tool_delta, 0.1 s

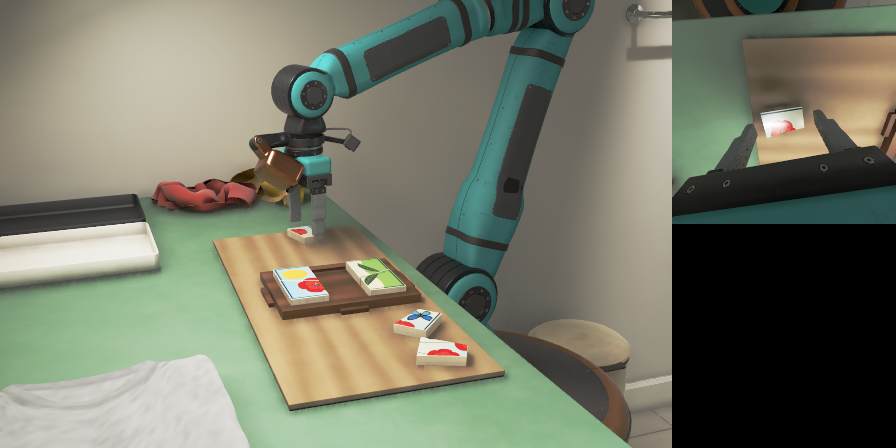R -55 417 1316, 1 100 0, 48 -1 -88, 79. Camera 459, 0 31 95, 100 1 0

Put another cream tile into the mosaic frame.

R500498511501500507500
